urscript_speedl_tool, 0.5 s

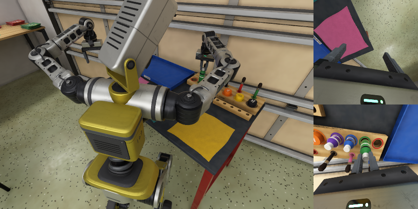R 292 503 917, 6 99 12, -91 0 42, 19. L -386 425 916, 0 100 0, -100 0 -9, 110. Base. Camera 648, -2 66 75, 100 3 0

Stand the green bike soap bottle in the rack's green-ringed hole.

speedl(in_tool([0.001, 0.000, 0.012, 0.00, 0.00, 0.00]), a=5) # right
rq_move(225) # right
speedl(in_tool([0.000, 0.000, 0.000, 0.00, 0.00, 0.00]), a=5) # left
rq_move(0) # left
set_base([0.000, 0.000, 0.000])
